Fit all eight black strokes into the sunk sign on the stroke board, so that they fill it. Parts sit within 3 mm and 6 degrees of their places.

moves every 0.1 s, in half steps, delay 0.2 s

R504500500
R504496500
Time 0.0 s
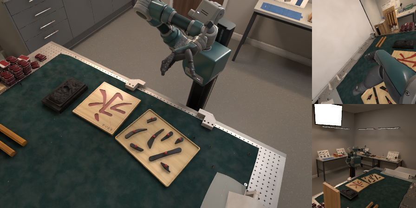C552 R530638397490539409401501511096t515488623i521606624m504606625r487607622l472604602e495617484

R504488500e500490500
R502476501e498476499
R502466501e498464499
R504456500e500458500
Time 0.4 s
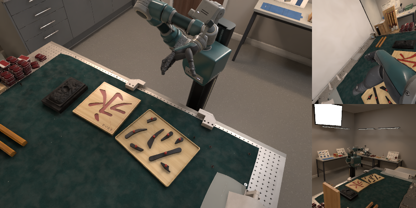C552 R531637396490539409401501511096t515488623i521606624m504606625r487607622l472604602e495617485

R504448500e501456503
R504446500e501456503
R503452499e499458502
R503456499e500458500
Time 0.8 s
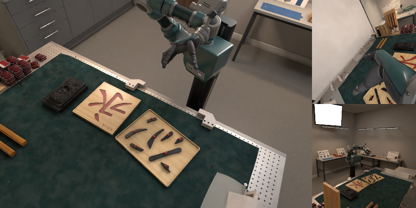C552 R531626397490539409401501511096t515488623i521606624m504606625r487607622l472604602e495609485

R504458500e498458499
R504458500e498458499
R504458500e498458499
R504458500e498458499
